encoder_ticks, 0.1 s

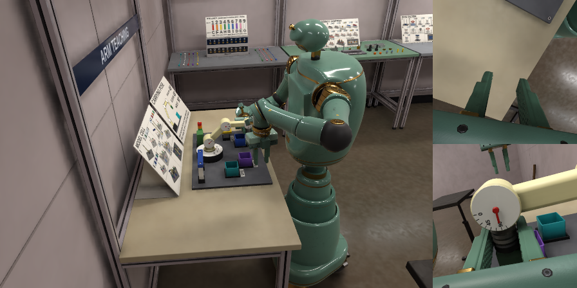R joints 10 39 -32 114 -74 60 -101, 335 -49 995, -1 100 1, 100 1 0, 29. L joints 113 75 -107 135 127 -106 15, 333 305 1049, -1 0 -100, -98 -21 1, 33. Torso joints 366. Base. Camera 525 1341 1727, -2 -87 -50, -100 5 -5
2164,2490,1687,3342,1211,2733,896,29,3337,2902,835,3581,3497,844,2215,33,366,0,0,2048

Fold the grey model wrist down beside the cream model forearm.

2164,2491,1687,3344,1210,2732,895,56,3337,2903,835,3582,3497,844,2215,33,366,0,0,2048
